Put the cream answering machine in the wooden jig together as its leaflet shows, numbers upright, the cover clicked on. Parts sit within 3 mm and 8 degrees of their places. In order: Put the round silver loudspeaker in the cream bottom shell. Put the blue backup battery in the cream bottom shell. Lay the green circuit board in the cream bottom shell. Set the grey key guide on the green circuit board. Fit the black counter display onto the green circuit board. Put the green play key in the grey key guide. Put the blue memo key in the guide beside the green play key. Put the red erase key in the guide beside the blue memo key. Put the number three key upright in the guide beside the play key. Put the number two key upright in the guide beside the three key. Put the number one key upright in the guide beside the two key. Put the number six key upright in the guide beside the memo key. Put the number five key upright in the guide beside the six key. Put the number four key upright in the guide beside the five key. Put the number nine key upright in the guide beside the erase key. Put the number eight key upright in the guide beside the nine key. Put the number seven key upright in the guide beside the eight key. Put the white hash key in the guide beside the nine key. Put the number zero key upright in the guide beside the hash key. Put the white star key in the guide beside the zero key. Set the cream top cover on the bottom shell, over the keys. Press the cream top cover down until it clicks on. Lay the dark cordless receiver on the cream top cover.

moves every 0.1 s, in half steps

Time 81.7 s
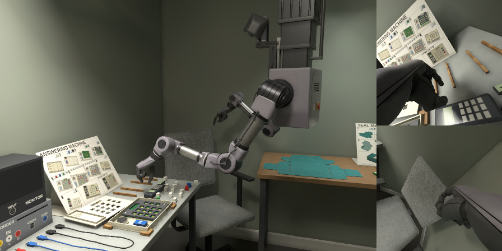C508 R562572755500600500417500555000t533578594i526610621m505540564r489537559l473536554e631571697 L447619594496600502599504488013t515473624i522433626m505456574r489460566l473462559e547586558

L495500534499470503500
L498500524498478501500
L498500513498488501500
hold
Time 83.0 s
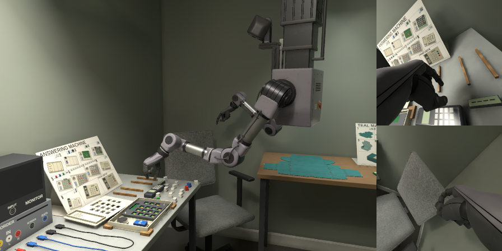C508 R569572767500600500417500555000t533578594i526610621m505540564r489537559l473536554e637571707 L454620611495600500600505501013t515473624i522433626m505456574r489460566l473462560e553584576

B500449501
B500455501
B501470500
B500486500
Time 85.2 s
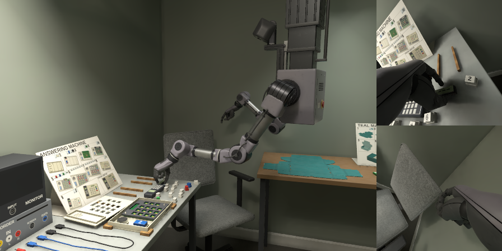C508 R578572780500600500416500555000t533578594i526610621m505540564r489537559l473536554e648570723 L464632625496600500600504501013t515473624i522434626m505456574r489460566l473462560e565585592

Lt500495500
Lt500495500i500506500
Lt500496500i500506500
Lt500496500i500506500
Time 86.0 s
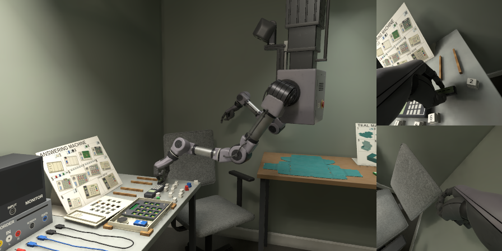C508 R578572781500600500416500555000t533578594i526610621m505540564r489537559l473536554e648570723 L464627624495600500600505501003t515467624i521443625m505456573r489460565l473462558e565585592

L486452450499500503500m500500497r500500497
L479474418499500504500m500500497r500500497l500500498
L475492399499500504500m500500497l500500498
L471500387499500504500t502493498m500500497r500500497l500500498
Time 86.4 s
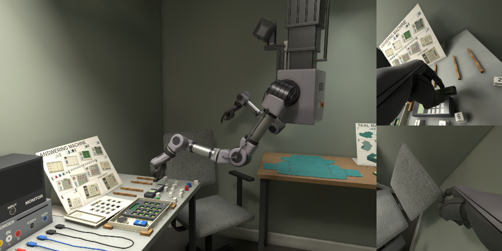C508 R578572781500600500416500555000t533578594i526610621m505540564r489537559l473536554e648570723 L460620609493600500600507501002t514467624i521443625m505456569r489460561l473462555e563586579

L472498391499500504500m500500497r500499497l500500498
L472498391499498504500
L471500387500498506500m500500497r500499498l500499498
L470500385500500506500
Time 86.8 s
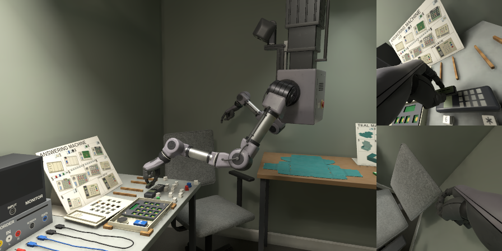C508 R578572781500600500416500555000t533578594i526610621m505540564r489537559l473536554e648570723 L453620585489599500599511501002t515467624i521443625m505456566r488459558l473462553e560585560

L471500389499500504500
L472500391499500504500
L471500389500500506500
L471500389500500506500
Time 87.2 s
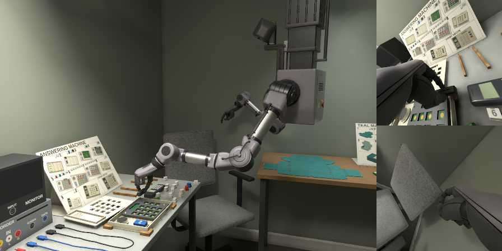C508 R578572780500600500416500555000t533578594i526610621m505540564r489537559l473536554e648570723 L447620561486599499599514501002t515467624i521443625m505456564r488458557l473461552e558579542

L473504395500500506500
L481518428
L490534459
L497528486
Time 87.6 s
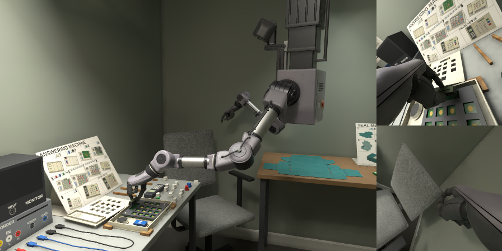C508 R578572780500600500416500555000t533578594i526610621m505540564r489537559l473536554e648570723 L443624545483599500599517501002t515467624i521443625m505456564r488458557l473461552e556574535

hold
hold
hold
hold
hold
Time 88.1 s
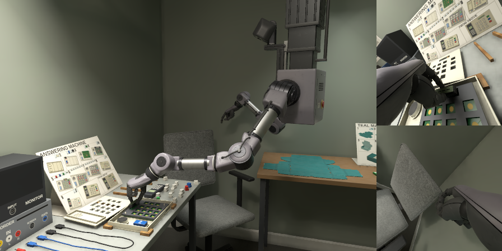C508 R578572780500600500416500555000t533578594i526610621m505540564r489537559l473536554e648570723 L443625545483599499599517501002t515467624i521443625m505456564r488458557l473461552e556574536

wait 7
L497500499
hold
hold
hold
L503500501500498500500
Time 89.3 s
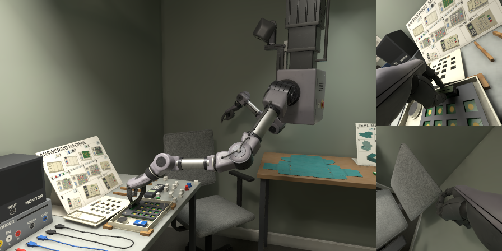C508 R578572780500600500416500555000t533578594i526610621m505540564r489537559l473536554e648570723 L442625544483599499599517501002t515467624i521443625m505456564r488458557l473461552e555574536

hold
L503504501
L501508502
L503506501
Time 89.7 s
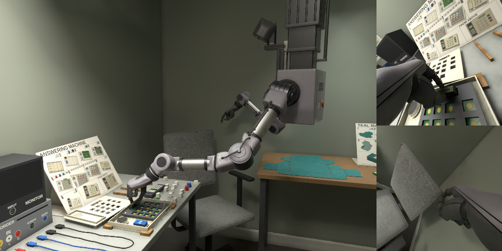C508 R578572780500600500416500555000t533578594i526610621m505540564r489537559l473536554e648570723 L443626545483599499599517502002t515467624i521443625m505456564r488458557l473461552e556575536

L503502503
L503502501
hold
L500504500
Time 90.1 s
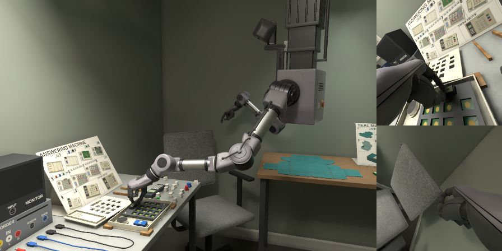C508 R578572780500600500416500555000t533578594i526610621m505540564r489537559l473536554e648570723 L443627545483598499598517502000t516463623i521447624m505456564r488458557l473461552e556575536

Lt500499500i500501500m500500501r500500501l500499501
L502506499t499503501i500497501l500500501
Lt499504501i500495501
Lt499505501i500495501m500500501
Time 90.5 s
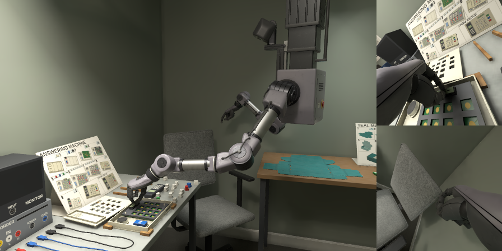C508 R578572780500600500416500555000t533578594i526610621m505540564r489537559l473536554e648570723 L443627545483598499598517502000t516462623i521445624m505456565r488458558l473461553e556575537

Li500495501
Lt499506501
L502504499500498500500t500508501i501496500
Lt500506501
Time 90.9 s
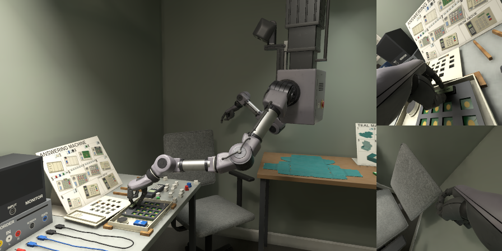C508 R578572780500600500416500555000t533578594i526610621m505540564r489537559l473536554e648571723 L443627545483598499598517503005t515468623i522441625m505456566r488458558l473461553e556575537

Lt500502500i500497500r500501501
Lm500500503r500501503l500501503
Lt500500501i500498500m500500506r500501505l500501504
L502492499t500501501i500498501m500500506r500501505l500501505
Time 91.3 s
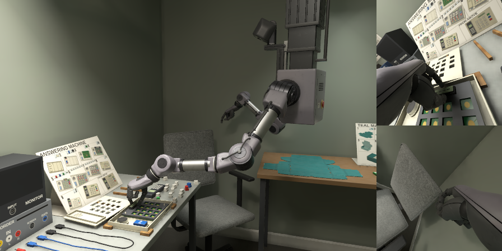C508 R578572780500600500416500555000t533578594i526610621m505540564r489537559l473536554e648570723 L443627545483598499598517503008t515470624i522438625m505457570r489460562l473462557e556575537

L502484499m500500505r500500504
L501480497r500500503
L500482500l500500501
L501488502m500500501
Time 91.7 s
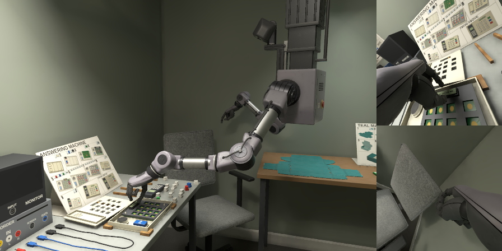C508 R578572780500600500416500555000t533578594i526610621m505540564r489537559l473536554e648570723 L444623545483598499598517503009t515471625i522437626m505457574r489460566l473463559e557574534

hold
hold
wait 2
L514486514499494498500t500502500i500498500
L530474532500488494500
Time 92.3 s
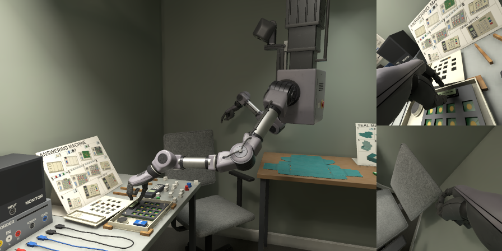C508 R578572780500600500416500555000t533578594i526610621m505540564r489537559l473536554e648570723 L445622546483599499598517504009t515471625i522436626m505457574r489460566l473463559e558575534

L550482552502480487500
L562494567503472484500
L572500576503468484500
L568506571503470484500
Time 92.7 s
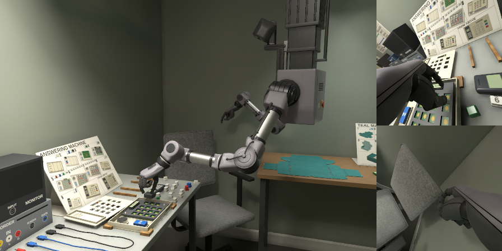C508 R578572781500600500416500555000t533578594i526610621m505540564r489537559l473536554e648570723 L457619559493600498597508523012t515473625i522435626m505457574r489460566l473463559e563581539

L551518554504478486500
L532530535503486490500
L517524517
hold
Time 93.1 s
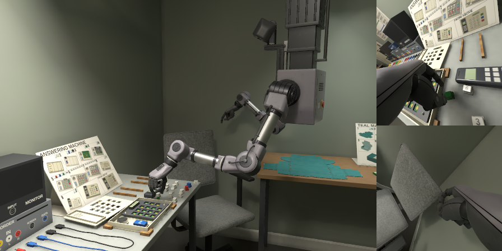C508 R578572781500600500416500555000t533578594i526610621m505540564r489537559l473536554e648570723 L466624568499600500594501534012t515473625i522435626m505457574r489460566l473463559e566586547

hold
hold
hold
L497514499499494498500
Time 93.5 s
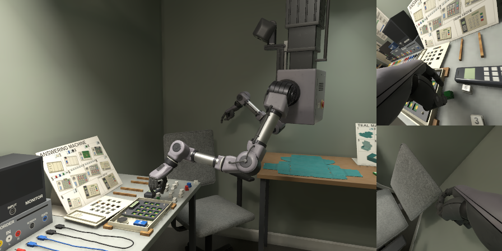C508 R578572780500600500416500555000t533578594i526610621m505540564r489537559l473536554e648570723 L466624567500600500594500534012t515473625i522435626m505457574r489460566l473463559e566586547

L497528499501490497500
L498532501502492499500
L500528500
L499516498
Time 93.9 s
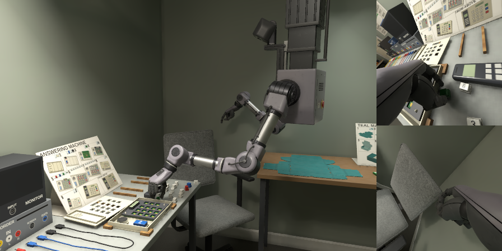C508 R578572780500600500416500555000t533578594i526610621m505540564r489537559l473536554e648570723 L465630567500600500592499539012t515473625i522435626m505457574r489460566l473463559e566586550

L500506500
hold
Lt501497500i500503500
Lt500494500i499506500
Lt500494500
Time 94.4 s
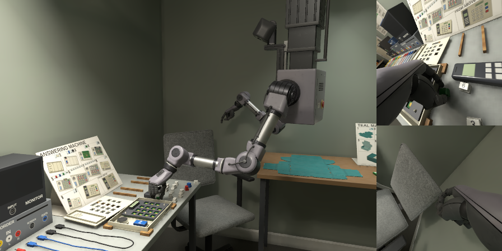C508 R578572780500600500416500555000t533578594i526610621m505540564r489537559l473536554e648570723 L465631567500600500592500539007t515469625i522438626m505457574r489460566l473463559e566587551

Lt500494500i499506500
Lt500495500i499506500
Lt501497499i500504499
Lt501494498i500507497m500500497r500500498l500500498
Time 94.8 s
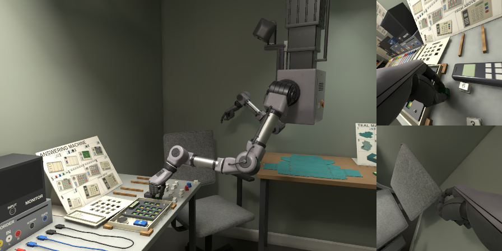C508 R578572780500600500416500555000t533578594i526610621m505540564r489537559l473536554e648570723 L465630567500600500592500539003t515467625i521441627m505457574r489460566l473463559e566587551

Lr500500497
L500498500t501491498i499509498m500500497l500500497
L500476500i499508498m500500497r500500497
L497452499500502500500
